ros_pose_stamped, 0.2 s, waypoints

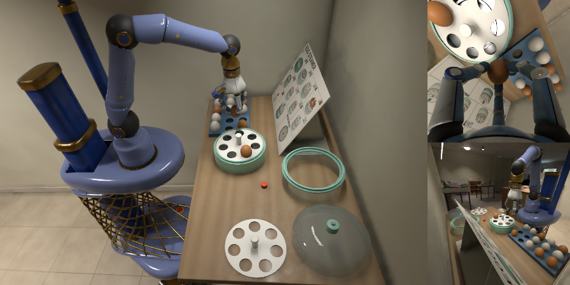R 454 146 165, 0 0 -100, -41 91 0, 37, tips 0 -27 146, 23 13 146, -23 13 146. Base. Camera 582 -702 780, -20 71 -67, 98 15 -13
pose: {position: {x: 0.4538, y: 0.1460, z: 0.1648}, orientation: {x: -0.209, y: 0.978, z: 0.002, w: 0.002}}
gripper: {position: 0.0373}
thumb: {thumb_x: 0.0000, thumb_y: -0.0270, thumb_z: 0.1460}
index: {index_x: 0.0230, index_y: 0.0128, index_z: 0.1462}
middle: {middle_x: -0.0230, middle_y: 0.0132, middle_z: 0.1465}
base: {forward: 0.0000, left: 0.0000, turn_left: 0.000}

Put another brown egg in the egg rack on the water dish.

pose: {position: {x: 0.4499, y: 0.0994, z: 0.1645}, orientation: {x: -0.183, y: 0.983, z: 0.000, w: 0.001}}
gripper: {position: 0.0228}
thumb: {thumb_x: 0.0000, thumb_y: -0.0213, thumb_z: 0.1442}
index: {index_x: 0.0167, index_y: 0.0095, index_z: 0.1439}
middle: {middle_x: -0.0157, middle_y: 0.0089, middle_z: 0.1440}
